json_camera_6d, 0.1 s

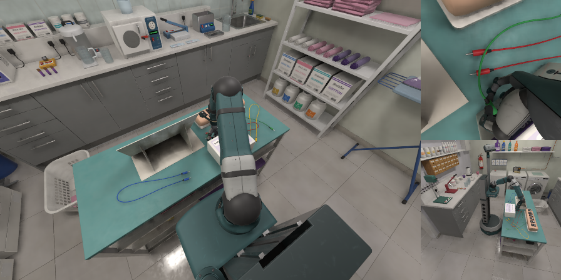R 0 22 959, -37 92 8, 56 15 82, 0, tips 19 35 105, 25 55 107, 7 45 63. Base. Head -31 53. Camera 812, 0 -60 -80
{"arm": {"position": [0.000, 0.022, 0.959], "rotation": [-0.741, -0.349, 0.574, 0.558, 0.154, 0.815], "gripper": 0.000, "thumb": [0.019, 0.035, 0.105], "index": [0.025, 0.055, 0.107], "middle": [0.007, 0.045, 0.063]}, "base": [0.000, 0.000, 0.000], "head": [-0.537, 0.926]}

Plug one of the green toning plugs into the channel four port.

{"arm": {"position": [0.002, 0.023, 0.959], "rotation": [-0.741, -0.349, 0.574, 0.559, 0.155, 0.815], "gripper": 0.000, "thumb": [0.021, 0.046, 0.100], "index": [0.021, 0.045, 0.100], "middle": [0.007, 0.045, 0.063]}, "base": [0.000, 0.000, 0.001], "head": [-0.537, 0.926]}
